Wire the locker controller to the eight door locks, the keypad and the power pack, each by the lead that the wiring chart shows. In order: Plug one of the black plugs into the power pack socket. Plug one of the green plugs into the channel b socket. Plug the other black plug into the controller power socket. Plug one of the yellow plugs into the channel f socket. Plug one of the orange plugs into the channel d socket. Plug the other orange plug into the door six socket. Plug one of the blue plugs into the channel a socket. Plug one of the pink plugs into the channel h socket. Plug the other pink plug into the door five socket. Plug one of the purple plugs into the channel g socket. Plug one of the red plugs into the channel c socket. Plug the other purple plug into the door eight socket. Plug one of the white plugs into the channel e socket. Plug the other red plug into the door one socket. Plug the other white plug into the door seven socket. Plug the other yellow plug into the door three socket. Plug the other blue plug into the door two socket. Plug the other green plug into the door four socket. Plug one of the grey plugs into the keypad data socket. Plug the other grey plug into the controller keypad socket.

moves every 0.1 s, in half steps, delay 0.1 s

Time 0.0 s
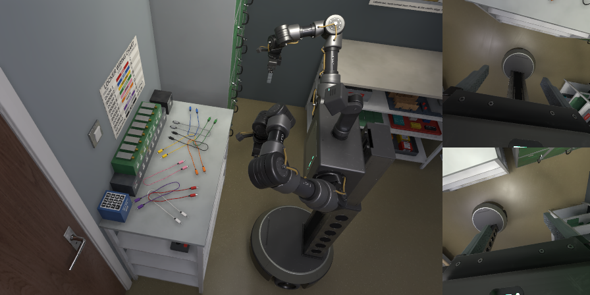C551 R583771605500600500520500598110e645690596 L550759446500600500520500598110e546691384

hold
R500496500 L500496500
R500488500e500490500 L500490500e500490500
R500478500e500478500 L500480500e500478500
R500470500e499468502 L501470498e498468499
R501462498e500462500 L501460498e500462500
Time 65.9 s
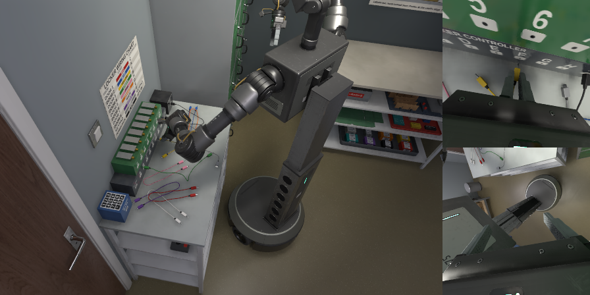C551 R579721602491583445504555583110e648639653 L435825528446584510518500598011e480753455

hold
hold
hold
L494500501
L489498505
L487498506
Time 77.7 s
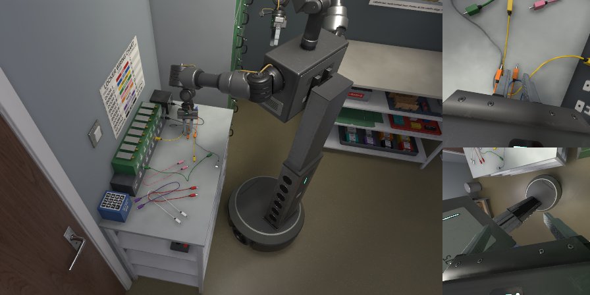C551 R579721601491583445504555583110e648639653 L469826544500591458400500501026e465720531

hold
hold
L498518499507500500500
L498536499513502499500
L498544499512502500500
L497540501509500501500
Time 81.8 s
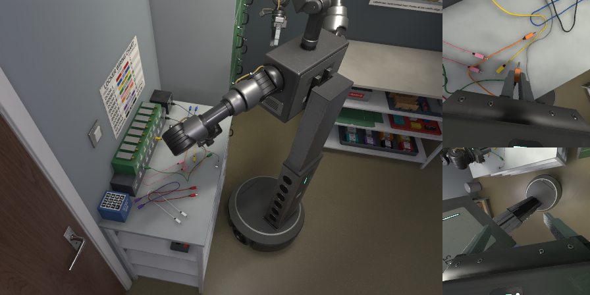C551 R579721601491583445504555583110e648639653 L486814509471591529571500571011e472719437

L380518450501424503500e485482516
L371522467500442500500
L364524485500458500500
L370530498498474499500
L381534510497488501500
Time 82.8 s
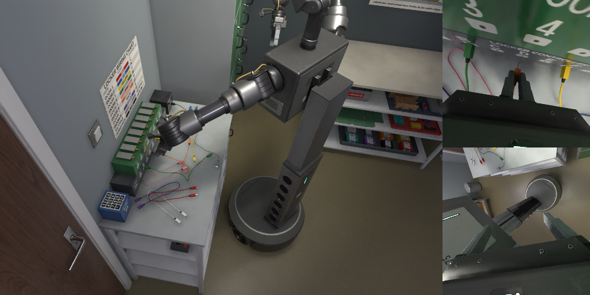C551 R579721602491583445504555583110e648639653 L431826502458591507518500598011e466721448

hold
hold
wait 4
L498498503
L493496507
L488498507
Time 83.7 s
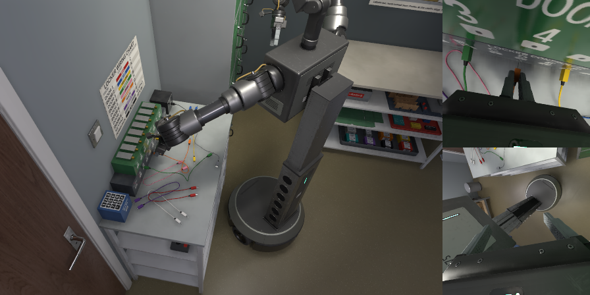C551 R579721602491583445504555583110e648639653 L430826503458591507518500598011e465721449

L485500505
L480498506
L476496508
L474498507
L476498508
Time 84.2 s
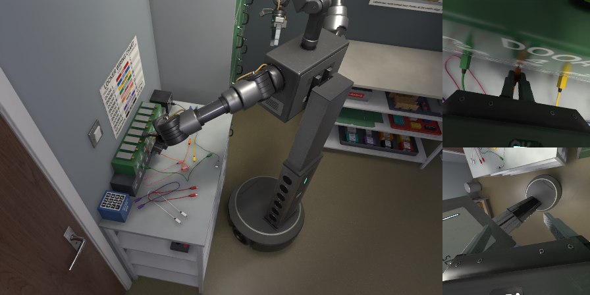C551 R579720601491583445504555583110e648639653 L426826504460591507518500598011e465722451

hold
hold
L492498504
L498498503
L502498504
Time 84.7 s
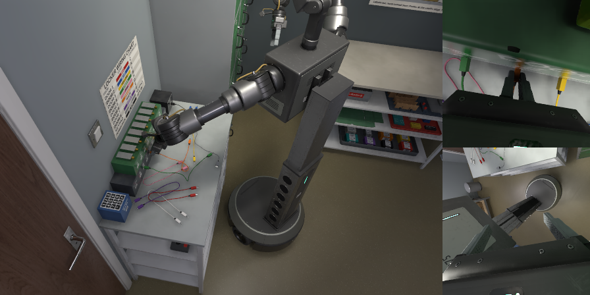C551 R579720601491583445504555583110e648639653 L425826504459591507517501598011e464722452

L505498503
hold
hold
L505498503500502500515
hold
hold
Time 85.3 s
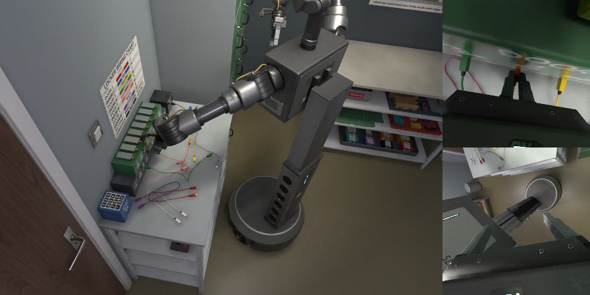C551 R579721601491583445504555583110e648639653 L425826504458591507517501598011e465722451

hold
hold
hold
L506492499
L516474498500502500500
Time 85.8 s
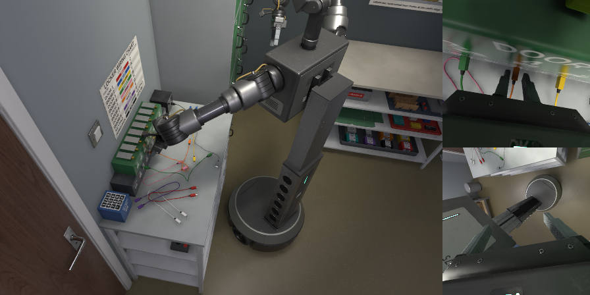C551 R579721602491583445504555583110e648639653 L426826505458591507518501598026e465722451

L527462506500512500500
L543462519500526500500
L561478535500548500500e504478479
L575496550500570500500
L585510561501584498500
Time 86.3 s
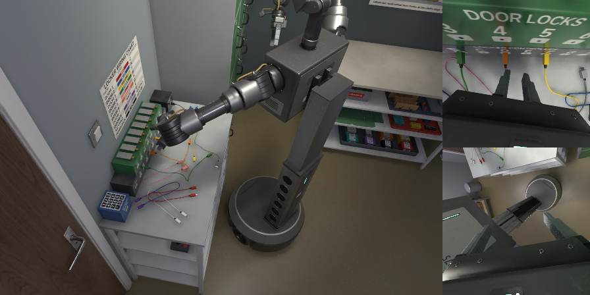C551 R579721602491583445504555583110e648639653 L437819510462591518544501590026e466717446

L591518565501592498500
L591520565501594498500
L591516565501592498500
L581512558502582501500
L569510548502568501500e488514533
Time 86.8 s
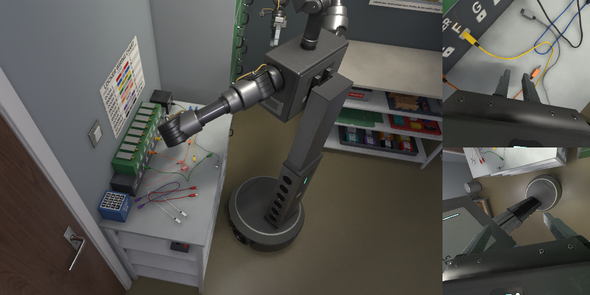C551 R579721601491583445504555583110e648639653 L461823527488591540596500527026e466720448

L550512533500548500500
L530516520499528497500
L514514507501514498500
hold
L501502498500500500500
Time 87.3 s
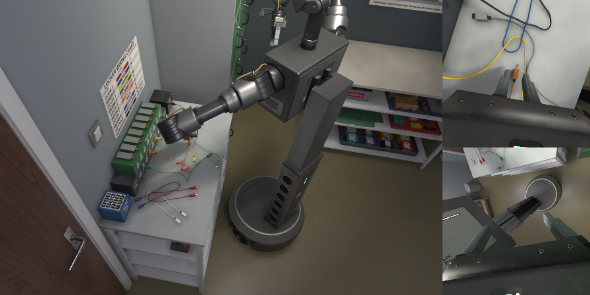C551 R579721602491583445504555583110e648639653 L471826533502590543600500494026e464724454

hold
hold
hold
hold
hold
L501516498
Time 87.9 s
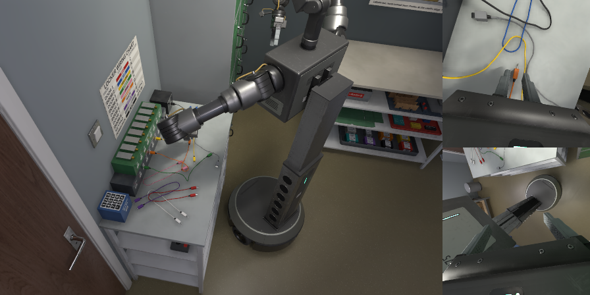C551 R579721602491583445504555583110e648639653 L471826533502591542600500495026e464724455

L501532498500502500500
L503540499
L501538498
L501530498
L502518501
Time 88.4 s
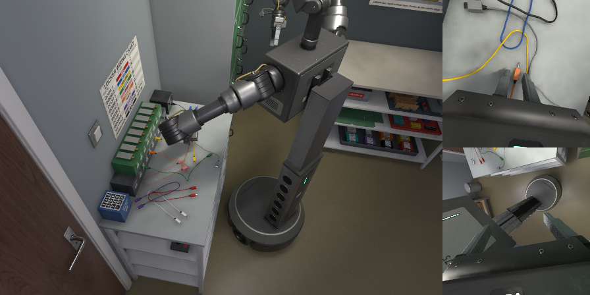C551 R579721602491583445504555583110e648639653 L471834533503591542600500494026e464728457

hold
hold
L501500498500500500474
hold
hold
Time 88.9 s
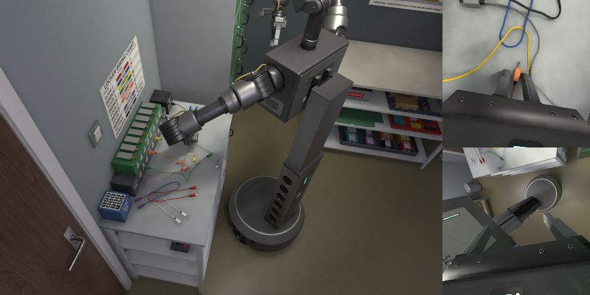C551 R579721602491583445504555583110e648639653 L471836533503590543600500494023e465730458

hold
hold
hold
L498484499
L496466499500496500500
L488450497500486500500
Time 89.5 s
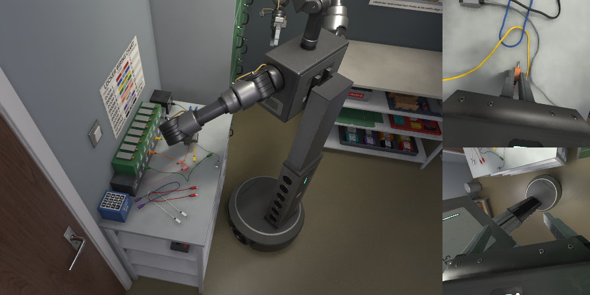C551 R579721602491583445504555583110e648639653 L471835533503590543600500494011e465729457

L479440496500472500500
L464440493500450500500
L452446492500430500500
L446452491500418500500e495478497
L443454489500414500500
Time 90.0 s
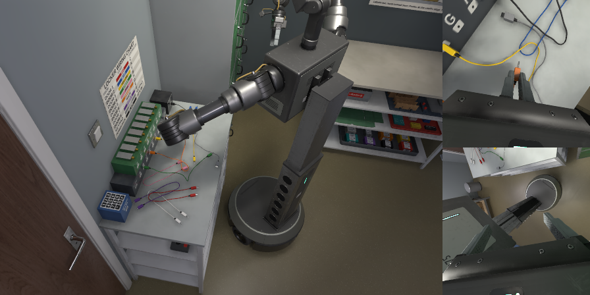C551 R579721601491583445504555583110e648639653 L464820531487590541595500530011e465722451

L438454488500414500500
L436454489498416499500
L434454490497420501500
L436458489497428501500
L442476493497446501500
